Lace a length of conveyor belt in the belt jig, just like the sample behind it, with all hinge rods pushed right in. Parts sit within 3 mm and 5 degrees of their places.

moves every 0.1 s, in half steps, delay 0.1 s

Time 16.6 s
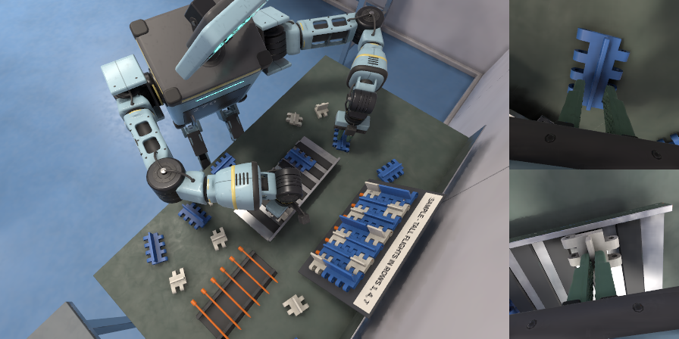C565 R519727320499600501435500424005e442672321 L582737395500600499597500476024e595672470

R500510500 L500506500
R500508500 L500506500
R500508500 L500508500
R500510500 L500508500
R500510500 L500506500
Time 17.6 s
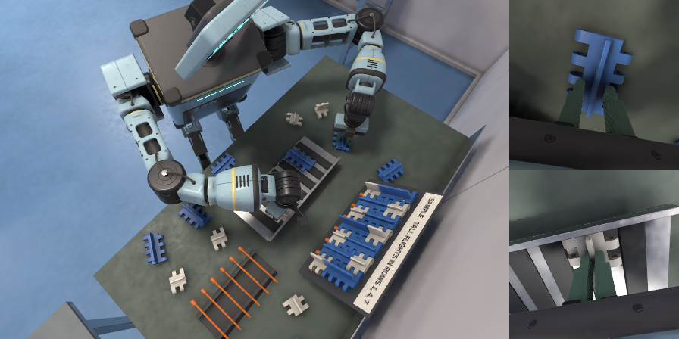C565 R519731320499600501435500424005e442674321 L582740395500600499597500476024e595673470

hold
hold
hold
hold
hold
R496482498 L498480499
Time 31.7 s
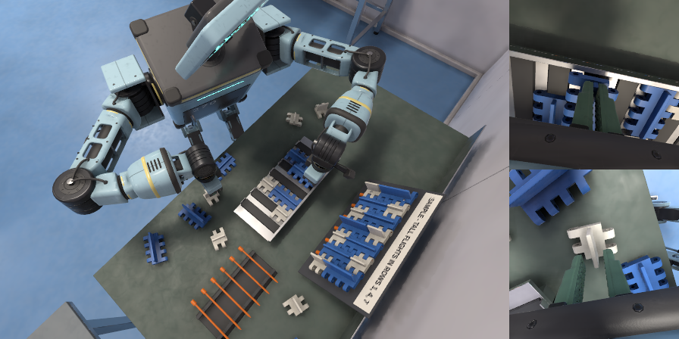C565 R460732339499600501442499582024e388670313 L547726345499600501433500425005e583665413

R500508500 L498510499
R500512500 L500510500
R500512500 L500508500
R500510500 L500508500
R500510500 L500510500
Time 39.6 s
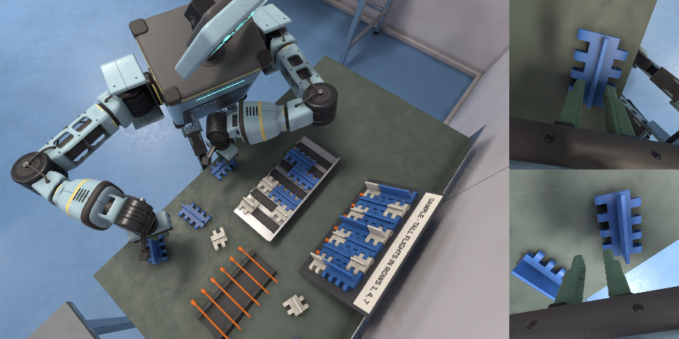C565 R420727296500600501406501466024e350676330 L469735369499600500426499567024e545667380

R469522486499502502500
R487514494
hold
hold
L500504500
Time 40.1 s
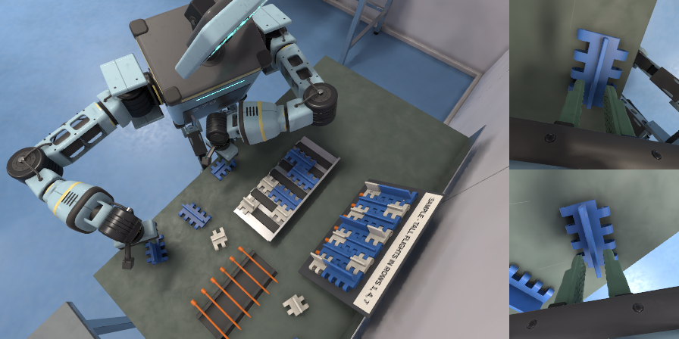C565 R414731294500600500406500467024e348677332 L470735369499600500426499567024e545667380

L502508501
L502512501
L500514500
L500516500
L500514500
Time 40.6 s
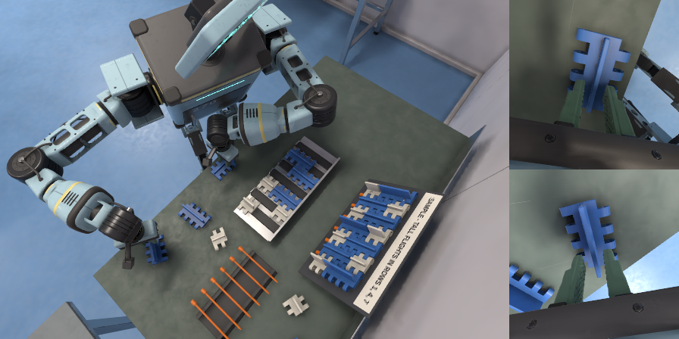C565 R414731294500600500406500467024e348677332 L470739370499600500426499567024e545669380

L500510500
hold
hold
L500500500500500500476
hold
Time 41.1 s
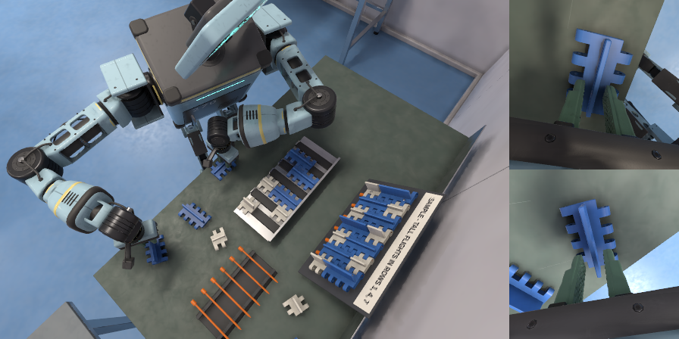C565 R414731294500600500406500467024e348677332 L470740370499600500426499567021e545670380

hold
hold
hold
hold
L500484500
L502462496
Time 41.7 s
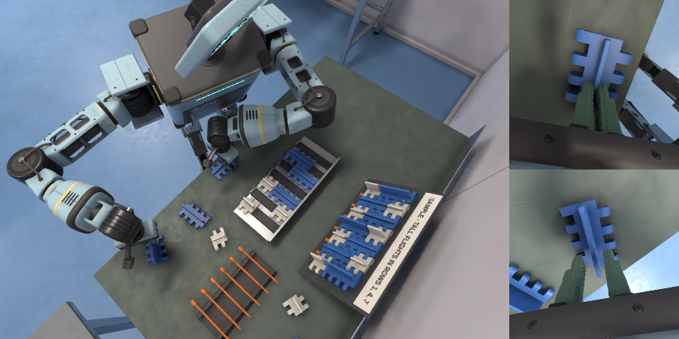C565 R414731294500600500406500467024e348677332 L470739370499600500426499567005e545669380

L513432486
L524416476500498500500
L529426469500484500500
L530450467500470500500
L527470468500454500500
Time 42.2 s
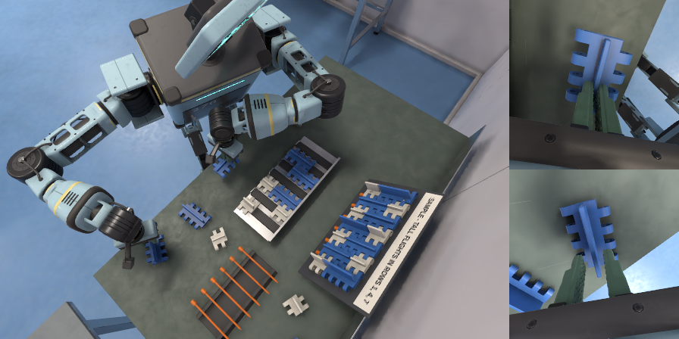C565 R415731294500600500406500467024e348677332 L476722363499600500419499558005e550661383

L527476468500442500500e514478513
L530480467500436500500e514480513
L534482463500436500500e512482512
L541486457501436498500
L545484452500436500500
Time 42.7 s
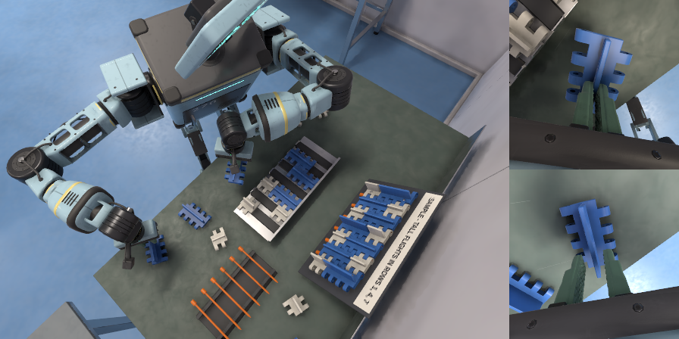C565 R414731294500600500406500467024e348677332 L484716353499600500400499504005e553656387

L545488454500436500500
L541490457500438500500
L535492461500438500500
L532496464498436499500e504490506
Re501494498 L526500470498438499500e502488505
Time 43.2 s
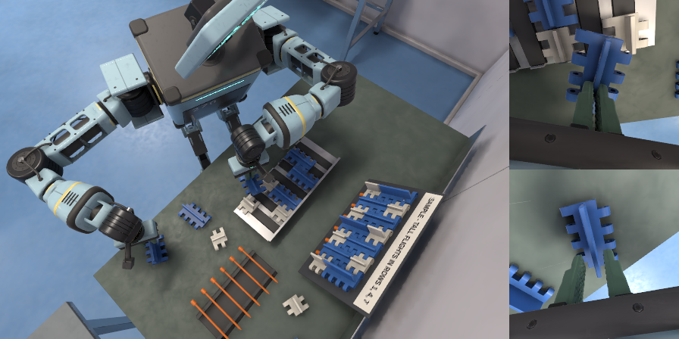C565 R414731294500600500406500467024e348677332 L495714342499600500415500447005e556654389

L526506472500444500500e499494502
L533522466500464500500
L538540460500486500500
L526546470500496500500
L513540486
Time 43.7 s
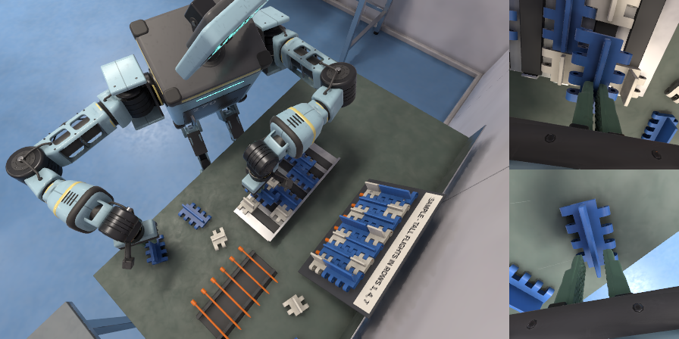C565 R415731294499600500406500467024e348676332 L503722333499600501434500425005e556658388

L502522496
hold
hold
hold
R501502498 L500500500
R501506498503500499500 L502504501
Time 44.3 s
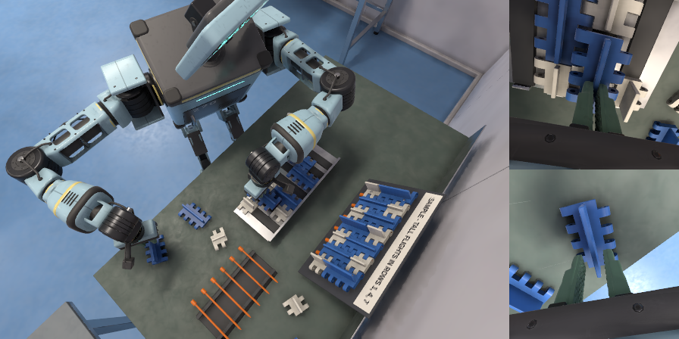C565 R415731293500600500406500467024e348676332 L503724333499600500434500425005e556660387

R501508498 L503508499
L501508498
R502502501 L500508500
R500506500 L500510500
R500510500 L500510500
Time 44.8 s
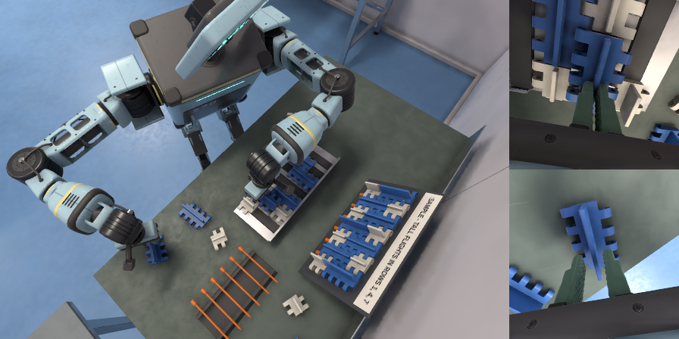C565 R415732293500600502406500467024e348676331 L503727333499600500434500425005e557661387

R500512500 L500508500
R500510500 L500508500
R500510500 L500510500
R500512500 L500510500
R500512500 L500508500
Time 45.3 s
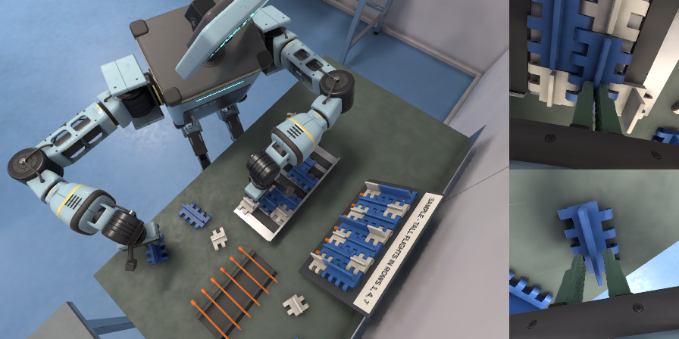C565 R415736293500600502406500467024e348677331 L503729333499600500434500425005e557662387

R499508502 L500506500
R499504502 L500504500
R500502500
hold
R500500500500500500476 L500500500500500500515
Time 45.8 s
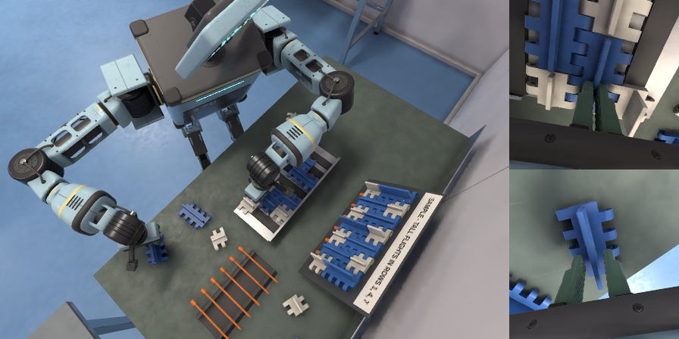C565 R415737293500600502406500467024e348678331 L503730333499600500434500425005e557663387

R500500500
hold
hold
hold
hold
R509490500 L501484503
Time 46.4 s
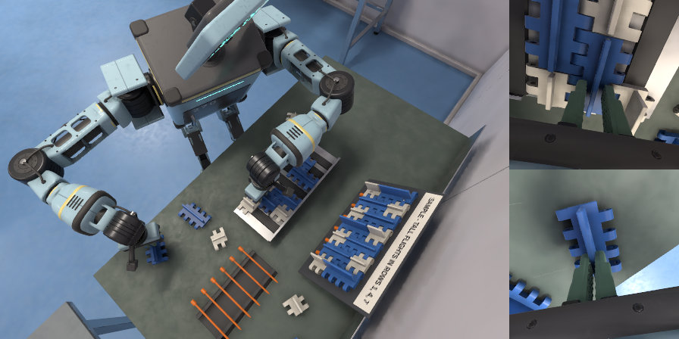C565 R415737293500600502406500467005e348678331 L503730333499600500434500425020e557663387

R523478502 L509466509
R557470504500498500500 L534456526500498500500
R591470508500494500500 L558460548500492500504
R614472510499492502500e584484445 L570470558500470500500e562472558
R623474509497490501500e596480447 L576482560500450500500e562472567
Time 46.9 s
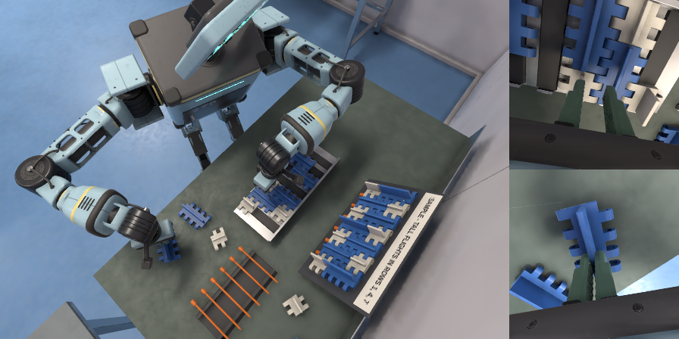C565 R433730295499600502407500464005e361675322 L514721342500600500442500419024e567657396

R624476507498490499500 L585490569500444500500
R623478509501490498500 L596494580503448499500
R625476510500492500500 L603492583503452499500
R625476510498492499500 L603492583500452500500
R625476510498492499500e618482487 L605492584500452500500e554504623
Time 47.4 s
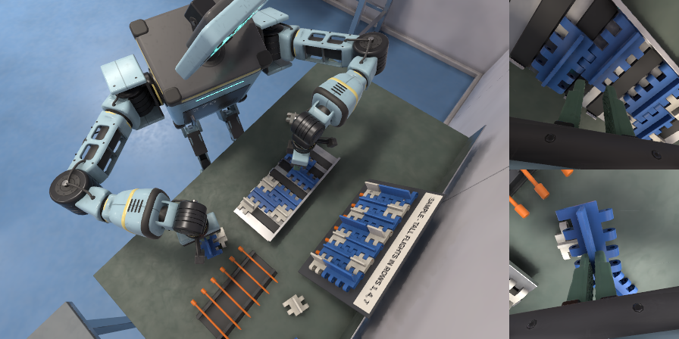C565 R466724297499600501410500456005e391672312 L539719362500600500487500401024e586655423

R623476514500490500500e618480496 L602492585502452501500e542504622
R621478519500486500500e618486505 L600492584502452501500
R617478528499480497500e615488512 L603494583501452498500
R600480547499468497500e591486517 L604492586501452498500
R576484560498458499500 L600492584502452501500
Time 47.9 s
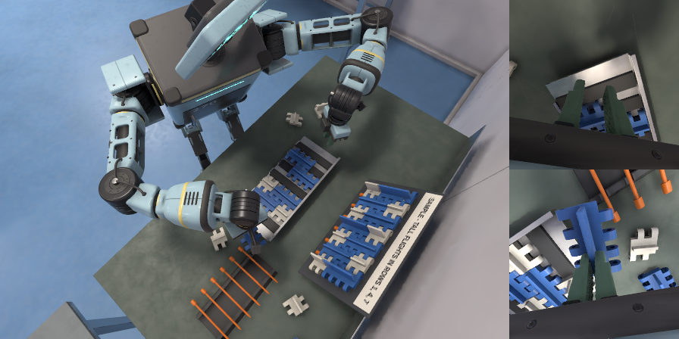C565 R497718304499600501419500441005e421668314 L567717385500600500531500405024e594660457

R550494555500460500500 L596492580502456501500
R530504542500468500500 L588494572501460498500
R513516525501482498500 L562494552501470498500
R507524514 L539496531501482498500
R502518505 L518498513501492498500
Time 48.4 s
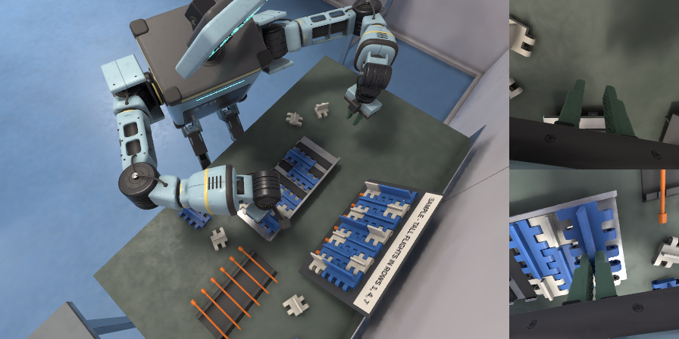C565 R505720314500600501435500424005e428669316 L586715401500600499560500420024e593669477

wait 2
L500500500
hold
R497502501
R497506503
R497508503
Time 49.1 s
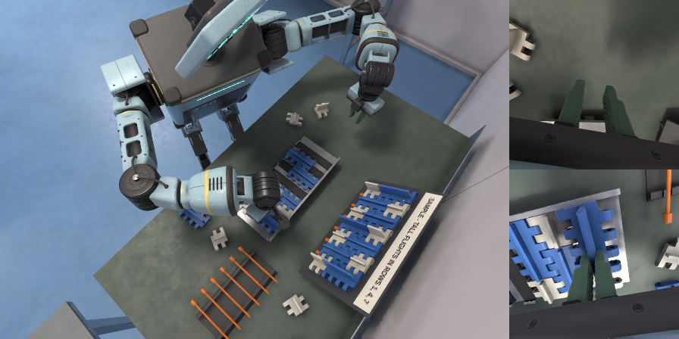C565 R505722315500600501435500424005e428670315 L587715402500600500561500421024e593669478

R497508501
R500508500
R501510498
R500510500
R500508500
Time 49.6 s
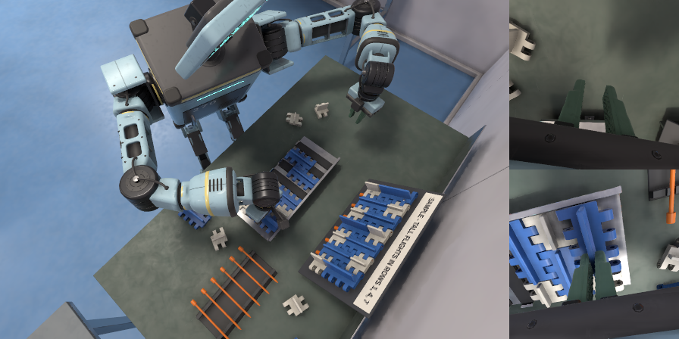C565 R505725315500600501435501424005e428671315 L587715402500600500561500420024e593669478

R500508500
R500508500
R500508500
R500508500
R500508500
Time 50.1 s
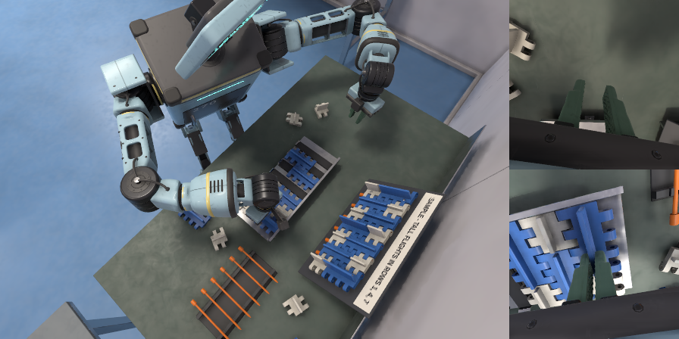C565 R505727315500600501435501424005e428672315 L587715402500600500561500420024e593669478

R500504500500500500515
R500502500
hold
hold
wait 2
R500484500
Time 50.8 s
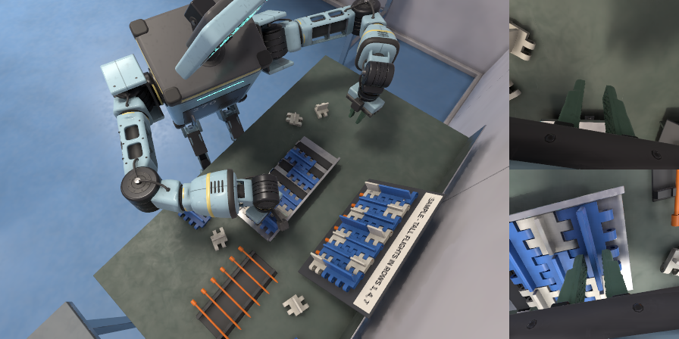C565 R505727315500600501435500424020e428672315 L587715402500600500561500420024e593669478

R494466499
R470454493
R442454487500504500504
R422466483500522500500
R409480479500542500500
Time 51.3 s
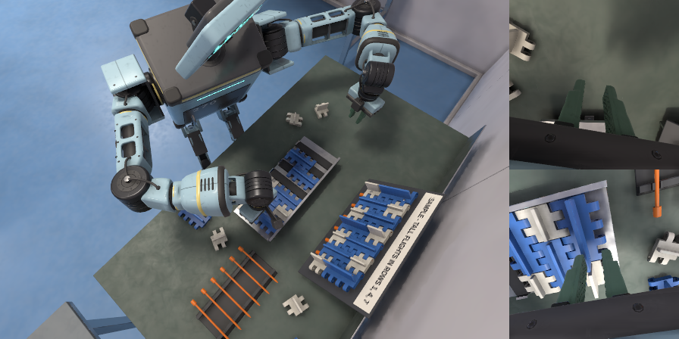C565 R497718313500600501433500426020e417668313 L587715402500600500561500420024e593669478

R397492476502548501500
R385496473502544501500e385500497
R379498472500542500500e381496506
R376500473500542500500
R376498473501542503500
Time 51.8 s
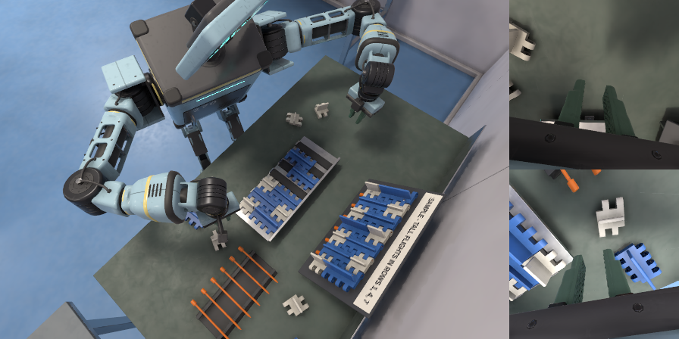C565 R467716306501600500409501460024e387668313 L587715402500600500561500420024e593668478

R376502473501542503500
R379498472500542500500
R379498472500540500500
R384498474502538501500
R399500477501534503500
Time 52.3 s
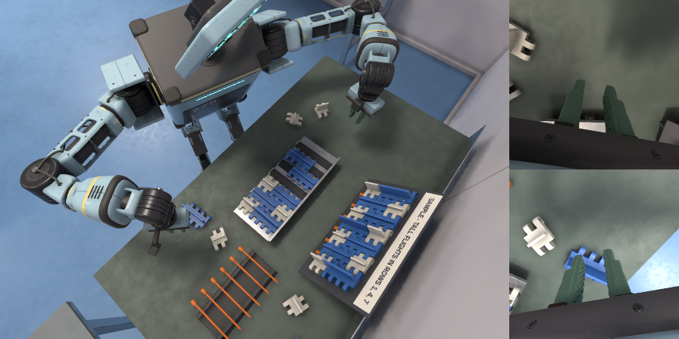C565 R434716299500600501400500497024e359671324 L587715402500600500561500420024e593669478

R427500482499526502500
R454500490499516502500
R478500495500508500500
hold
hold
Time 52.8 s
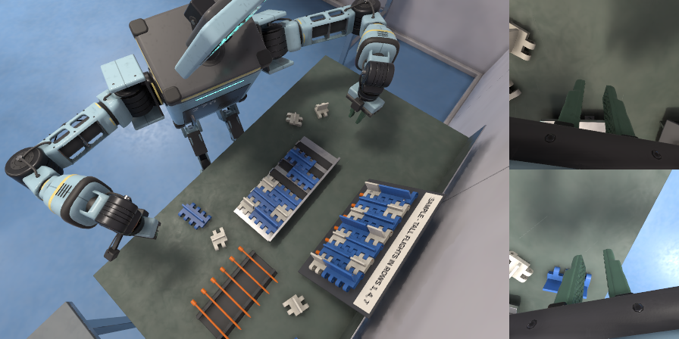C565 R419715295500600501401500515024e351672329 L587715402500600500561500420024e593669478

hold
B500499502
B501495509
B503490520
B505484531
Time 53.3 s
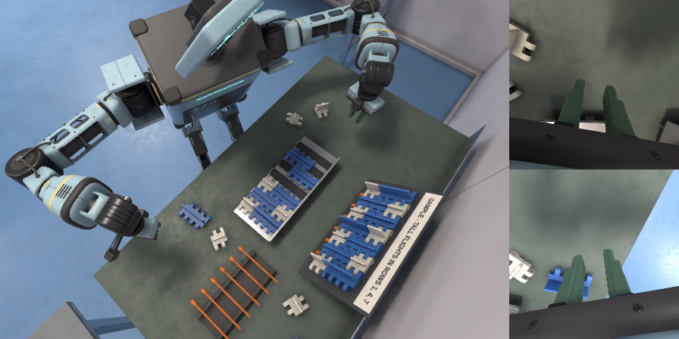C565 R421715294500600501401500513024e353672325 L587715404500600500562500422024e590669480

B507479540
B509475549
R498500499 B510472556
B511469563
B512467566
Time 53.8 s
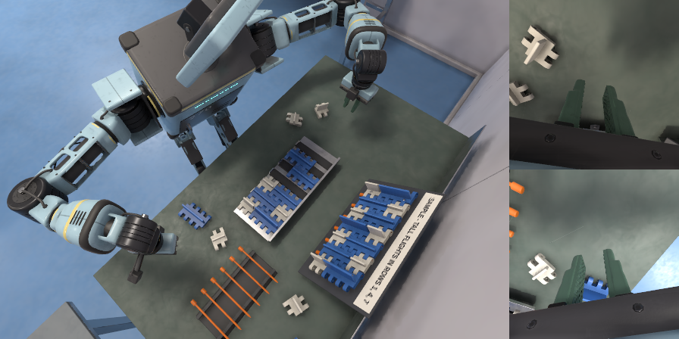C565 R441715279500600501400500493024e367672297 L582715420500600500576500435024e571669495

B513465570
B513464571
B513464571
B512465569
B511468565
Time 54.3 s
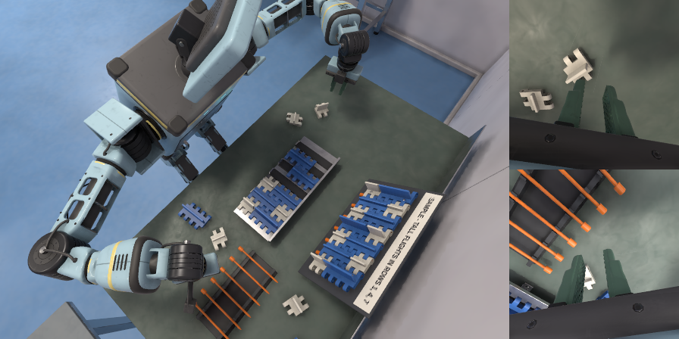C565 R468715267500600501405500469024e395672264 L571715437500600500590500456024e540669509

B511470561
B510472555
B508476547
B506481538
B505486529
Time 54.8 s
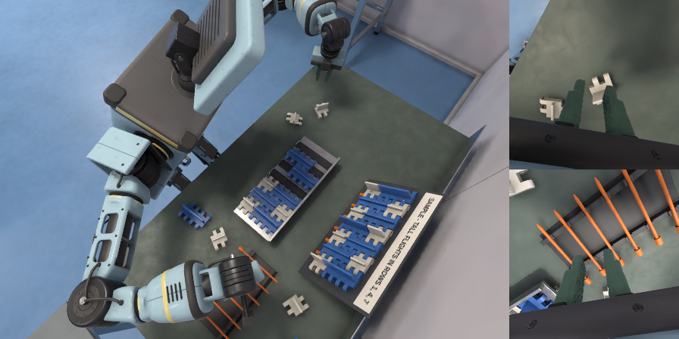C565 R493716262500600501413500450024e421672246 L559715449500600500597500475024e515669513

B503491519
hold
hold
hold
hold
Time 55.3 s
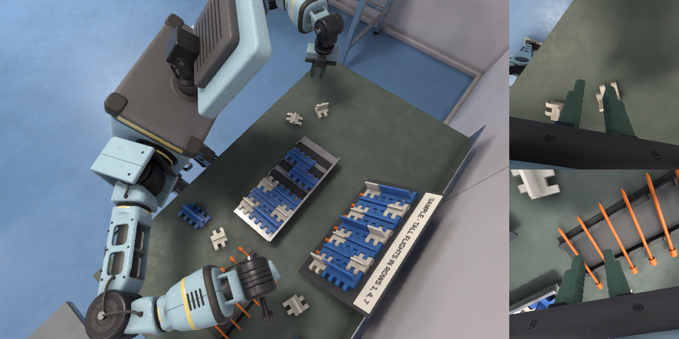C565 R499715262500600501415500447024e425672243 L556715452500600500598500479024e511669514

hold
R517508492 L493506486
R538516484 L483516470
R570528472 L467530446
R594540461 L456540423
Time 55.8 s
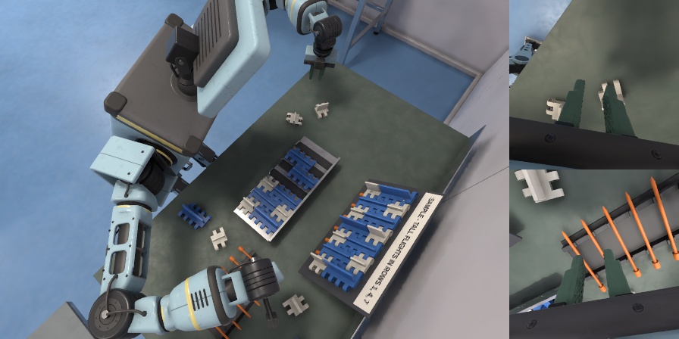C565 R505718260500600501415500447024e432673244 L554717448500600500598500479024e514668512

R605548457 L446548410
R597550460 L443550407e554480448
R570544472498502499500 L447550413
R540534483 L454548422
R517520492 L466542448499502502500
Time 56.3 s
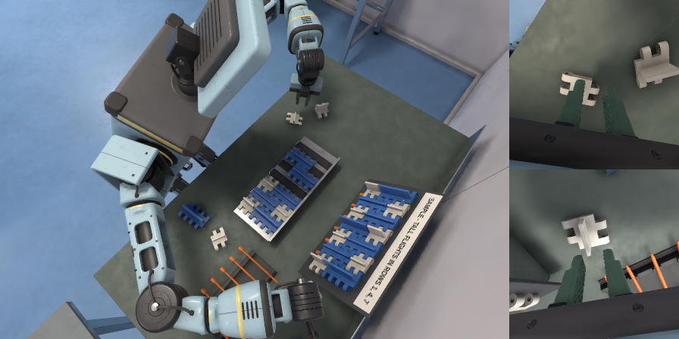C565 R528730251499600501415499447024e452677248 L540730425500600500598500479024e528665498

L483532470
L494518489
R500498500500500500500
hold
hold
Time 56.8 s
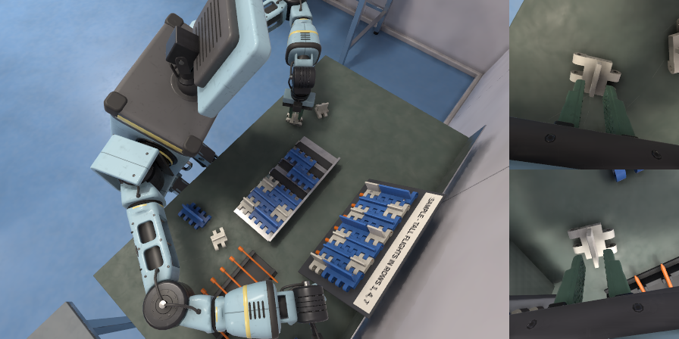C565 R529731250499600500415499447024e452677249 L536736419499600500598501478024e531666494

R501504503
R501508503500498500500
R499514502
R500518500
R500520500
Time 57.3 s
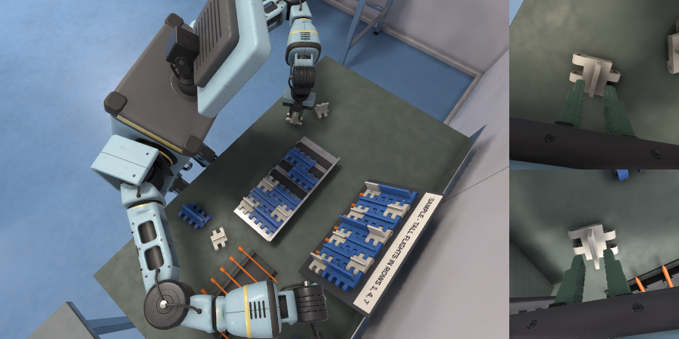C565 R529734251499600500416499446024e452678249 L536736419499600500598501478024e531666494

R500520500
R500514500
hold
R500500500
R500500500500500500476
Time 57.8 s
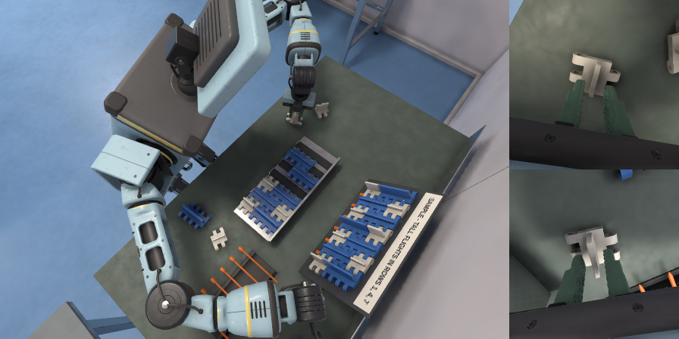C565 R529737250499600500416499447024e452679249 L536736419499600500598501478024e531666494

hold
hold
hold
hold
hold
R499484502
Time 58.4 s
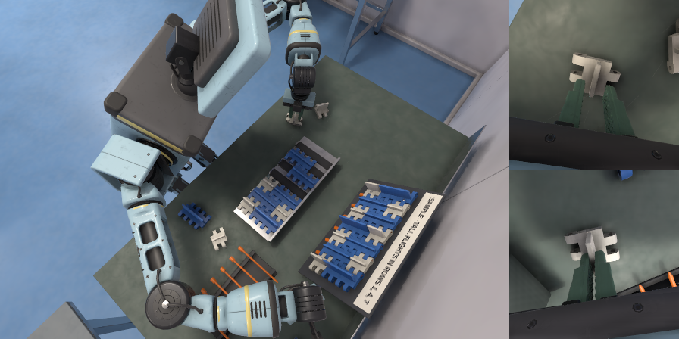C565 R529737250499600500416499447005e452679249 L536736419499600500598501478024e531666494

R496464509e495480498
R489442534500498500500e493472497
R478432563500496500500e485472495
R471438590500490500500
R466456605501484503500
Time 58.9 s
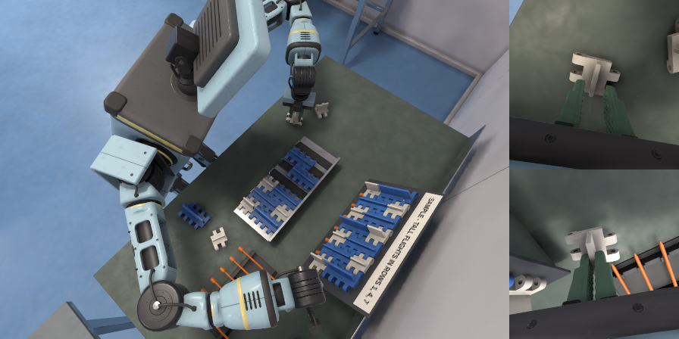C565 R525723263500600500418500443005e449673248 L536736419499600500598501478024e531666494

R470466616502482501500
R475470620500482500500
R486470623500484500500e540478518
R499470624502486501500
R515472623502488501500
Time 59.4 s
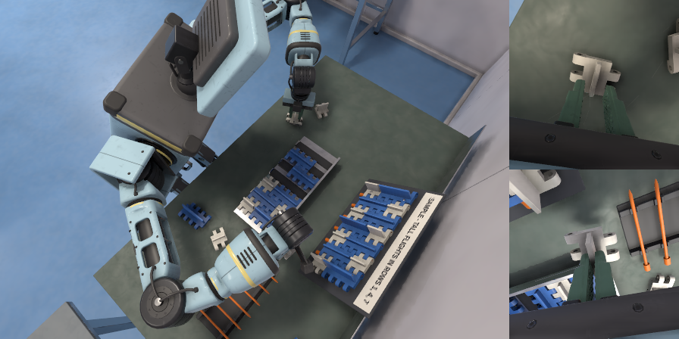C565 R520713298499600500428500431005e457669251 L536736419499600500598501478024e531665494

R527472622502490501500
R537470617502492501500
R543474614500492500500e587476570
R545488610500490500500e579478573
R543506600500492500500
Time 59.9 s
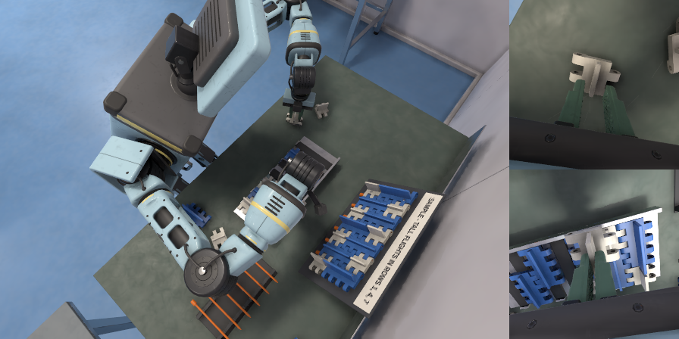C565 R529708326499600500433499425005e480664268 L536736419499600500598501478024e531666494

R535536577501494498500
R525560551501498498500
R513560525
R505544509
R500524500
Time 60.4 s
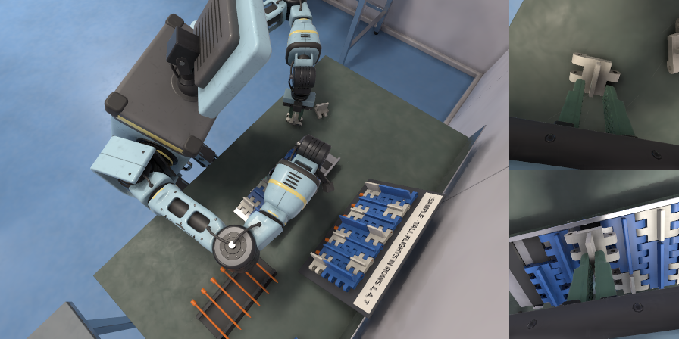C565 R535720339499600500435500424005e489669277 L536736419499600500598501478024e531666494

R500508500
hold
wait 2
R499502497 L499504502
R501504498501500503500 L499506502
R500508500
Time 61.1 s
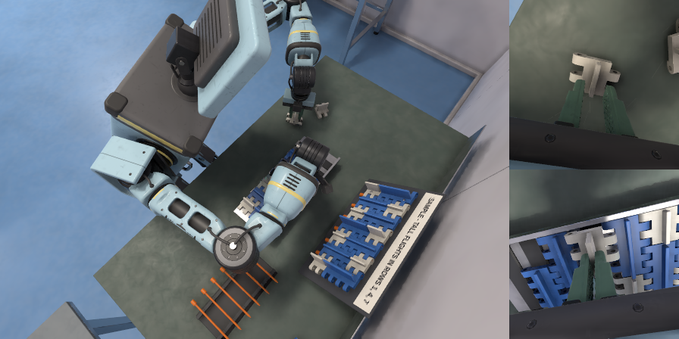C565 R535721338499600500435500424005e488670277 L536736419499600500598501478024e531666495

R500508500 L500502500
R500510500 L500504500
R500508500 L500506500
R500508500 L500508500
R500510500 L500508500
